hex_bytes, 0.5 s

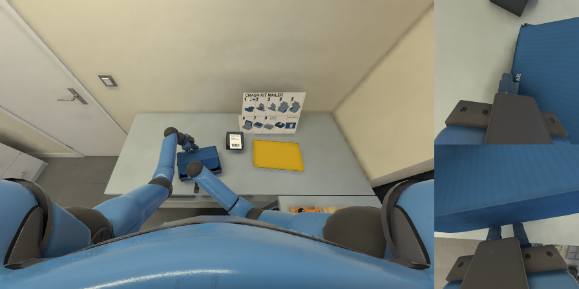R -110 813 301, -6 96 26, 98 0 22, 28. L -138 824 489, 49 87 12, 24 0 -97, 0. Base. Head 0 58. Camera 904, 0 85 53, 100 0 0

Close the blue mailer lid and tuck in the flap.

8028018218036B7801B2A8657C0705800800800FEF800800800800800
